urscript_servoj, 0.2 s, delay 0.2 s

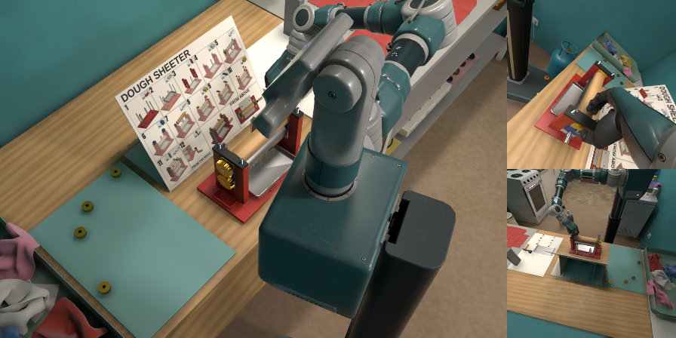R joints 78 102 -106 90 134 -67 -106, 294 -487 183, 0 1 -100, 27 96 1, 37, tips 15 20 124, 24 73 126, 7 73 126, -10 41 63, -21 40 58. Torso joints 839. Base. Camera -39 460 1220, 25 -55 -80, -91 -41 0
servoj([1.3612, 1.7857, -1.8415, 1.5686, 2.3353, -1.1741, -1.8435])
rq_move(156)
set_thumb([0.015, 0.020, 0.124])
set_index([0.024, 0.073, 0.126])
set_middle([0.007, 0.073, 0.126])
set_ring([-0.010, 0.041, 0.063])
set_little([-0.021, 0.040, 0.058])
set_torso([0.839])
set_base([0.000, 0.000, 0.0000])

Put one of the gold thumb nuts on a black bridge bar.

servoj([1.3694, 1.8109, -1.7899, 1.5909, 2.3127, -1.2187, -1.8012])
set_thumb([0.015, 0.021, 0.124])
set_ring([-0.010, 0.040, 0.065])
set_little([-0.021, 0.039, 0.059])
set_base([0.000, 0.000, 0.0001])
